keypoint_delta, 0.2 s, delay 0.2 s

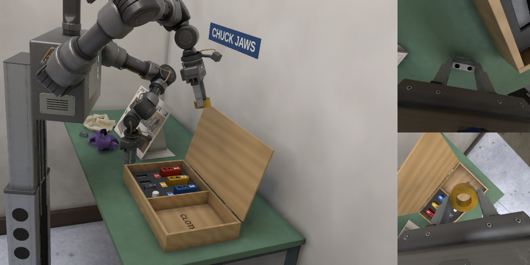R 54 372 1279, 34 94 -6, -18 0 -98, 53. L -224 832 1720, 1 100 0, -41 0 -91, 45. Base. Camera 880, 4 35 93, 99 -12 0

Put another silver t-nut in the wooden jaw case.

R500499500498500490501500510 L503449499504500510498500491
